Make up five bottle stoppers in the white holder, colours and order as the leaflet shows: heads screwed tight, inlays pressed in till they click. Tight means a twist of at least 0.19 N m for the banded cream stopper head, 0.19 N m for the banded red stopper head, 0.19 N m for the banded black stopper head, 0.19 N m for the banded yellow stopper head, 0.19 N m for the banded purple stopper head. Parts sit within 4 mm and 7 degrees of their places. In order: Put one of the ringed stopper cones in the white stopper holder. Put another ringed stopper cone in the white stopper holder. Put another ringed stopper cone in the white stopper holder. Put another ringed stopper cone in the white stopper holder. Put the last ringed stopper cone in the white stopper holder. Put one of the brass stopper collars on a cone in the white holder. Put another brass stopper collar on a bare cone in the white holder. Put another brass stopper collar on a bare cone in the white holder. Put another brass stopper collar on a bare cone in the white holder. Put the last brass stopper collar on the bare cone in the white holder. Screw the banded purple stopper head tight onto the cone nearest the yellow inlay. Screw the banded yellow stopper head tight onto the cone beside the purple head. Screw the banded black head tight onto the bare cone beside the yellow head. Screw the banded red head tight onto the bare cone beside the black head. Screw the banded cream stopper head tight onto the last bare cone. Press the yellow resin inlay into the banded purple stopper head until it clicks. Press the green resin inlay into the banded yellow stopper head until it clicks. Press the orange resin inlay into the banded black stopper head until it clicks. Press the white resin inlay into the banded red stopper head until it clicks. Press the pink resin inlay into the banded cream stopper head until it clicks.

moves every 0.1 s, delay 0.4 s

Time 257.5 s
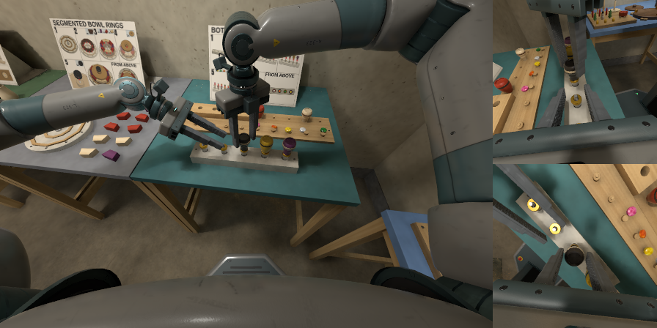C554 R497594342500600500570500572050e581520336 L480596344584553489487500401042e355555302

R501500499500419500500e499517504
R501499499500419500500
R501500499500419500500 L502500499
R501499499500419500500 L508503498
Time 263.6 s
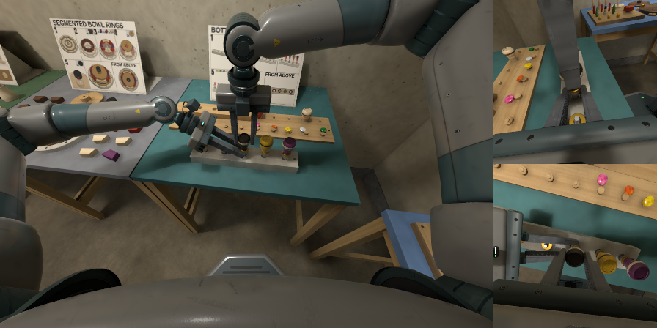C554 R497595343500600500600500492039e581515335 L497607342584553489487500401026e365560313

R501501499500533499500
R501499499500519500500 L501498500
R501497499500509500515 L500497500500500500516
R501497499500504500514 L501496500
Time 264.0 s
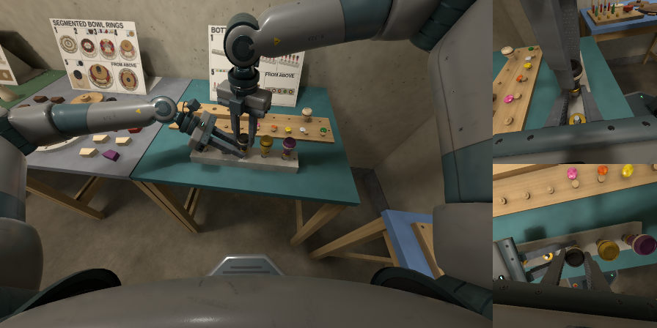C554 R497595343499600500585500448039e580513334 L497607342584553488486500401027e365560313

hold
hold
hold
hold
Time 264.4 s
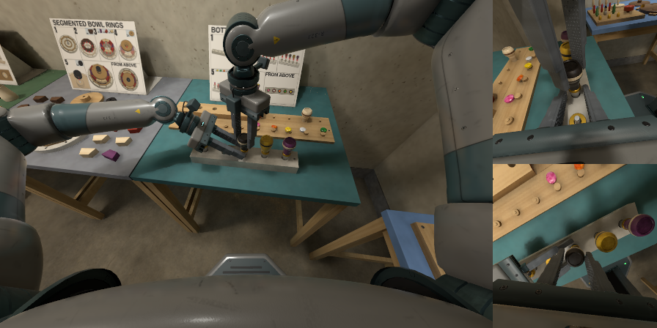C554 R497594343500600500572500430053e580510333 L497606342584553488487500401042e365559313

R501492499 L494495500
R501484499500498500500e500491496 L487491501
R502477500500488500500 L476485502
R502475503500475500500 L469482502
R504475512500459500500e506511504 L464482503
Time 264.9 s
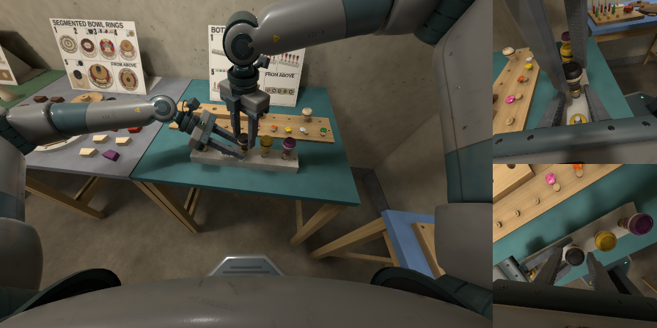C554 R497594343500600500571500430053e580510333 L497606342584553488486500401042e365559313

R507477521500446500500 L463483504
R509484530500438500500 L463486504
R512491536500435500500 L464488504
R513497540500434500500 L464490503
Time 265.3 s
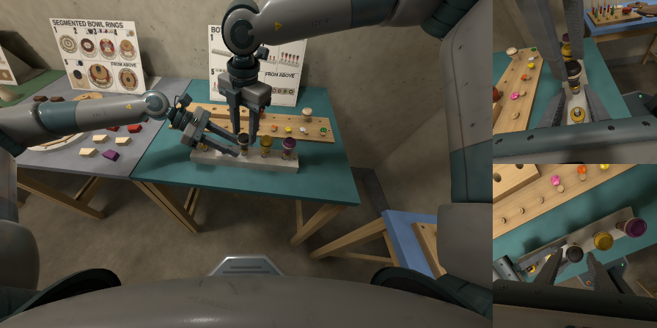C554 R497588343500600500581500441053e581508332 L490602343584553489487500401042e359558307

R513502541500434500500 L463492503e484497479
R513506541501434500500 L464493503
R513509541501434501500 L467495502
R513511541501433501500 L472496502
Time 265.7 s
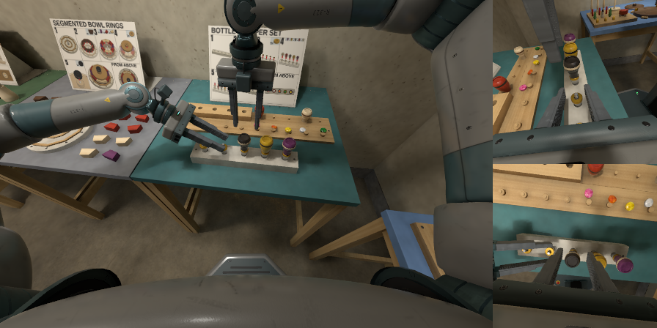C554 R499583351500600499600500492053e582514334 L480599345584553489487500401042e355558302

R513512541501433500500 L480497501
R513512541501433500500 L488497501
R513512541501434500500
R513513540500434500500
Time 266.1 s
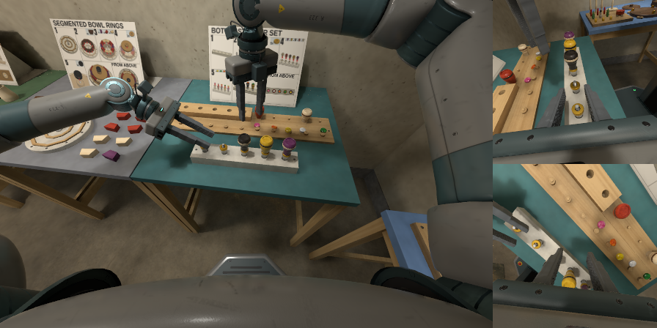C554 R503585363500600499582500558053e583522336 L469597346584553489487500401042e350557295

R513513540500434500500
R513513540501434500500
R512512539501435500500
R512512538501435500500
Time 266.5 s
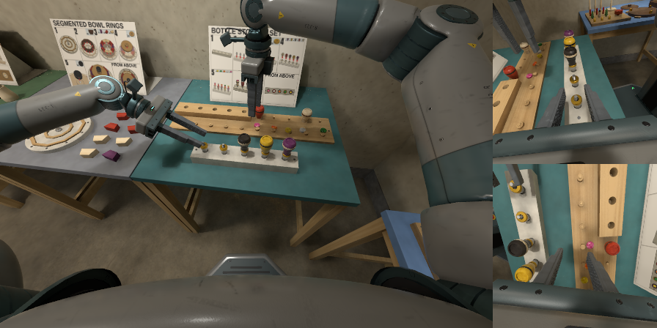C554 R507589378500600499517501599053e582530339 L463596347584553488487500401042e348557292

R511512535501435500500
R510511532501435500500
R508512524501440500500
R505511515501448500500
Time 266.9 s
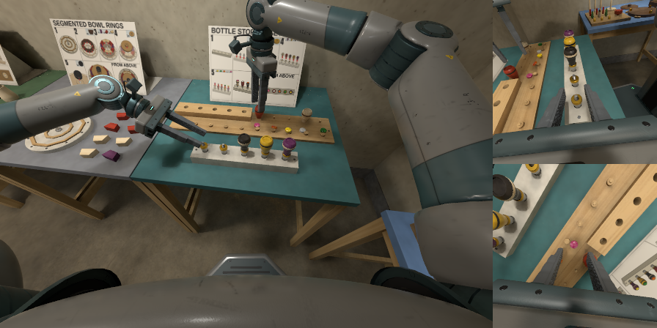C554 R510593390500600499450501587053e578535340 L463596347584553488486500401042e348557292

R504509508501464500500
R502505503501479500500
hold
R501500499
